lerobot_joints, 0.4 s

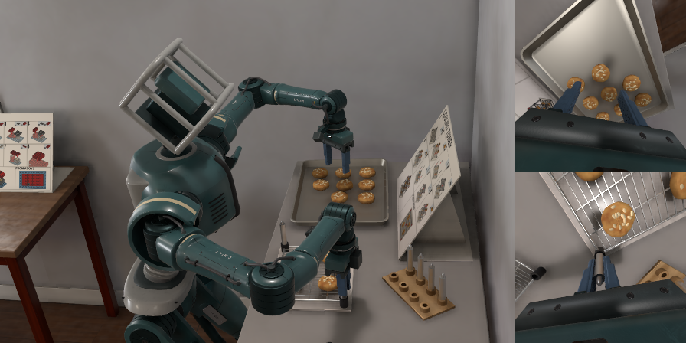R joints 89 36 -93 107 -92 87 -92, 430 -116 64, 1 0 -100, 28 96 0, 14. L joints 105 79 -99 112 -85 94 -102, 389 385 128, 0 0 -100, -71 71 0, 67. Torso joints 361. Base. Camera 539 -1399 1127, -19 85 -49, 98 16 -11
{"right_j1.pos": 88.8, "right_j2.pos": 35.6, "right_j3.pos": -93.0, "right_j4.pos": 106.7, "right_j5.pos": -92.4, "right_j6.pos": 86.8, "right_j7.pos": -92.2, "right_grip.pos": 12, "left_j1.pos": 104.8, "left_j2.pos": 79.0, "left_j3.pos": -99.1, "left_j4.pos": 111.6, "left_j5.pos": -85.3, "left_j6.pos": 94.0, "left_j7.pos": -102.5, "left_grip.pos": 61, "t1.pos": 361.5, "forward.pos": 0.0, "left.pos": 0.0, "turn_left.pos": 0.0}

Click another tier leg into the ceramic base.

{"right_j1.pos": 87.7, "right_j2.pos": 35.2, "right_j3.pos": -93.6, "right_j4.pos": 106.1, "right_j5.pos": -93.2, "right_j6.pos": 85.9, "right_j7.pos": -92.4, "right_grip.pos": 0, "left_j1.pos": 104.7, "left_j2.pos": 78.8, "left_j3.pos": -99.1, "left_j4.pos": 111.3, "left_j5.pos": -85.3, "left_j6.pos": 94.0, "left_j7.pos": -102.6, "left_grip.pos": 61, "t1.pos": 361.2, "forward.pos": -0.1, "left.pos": 0.1, "turn_left.pos": 0.0}
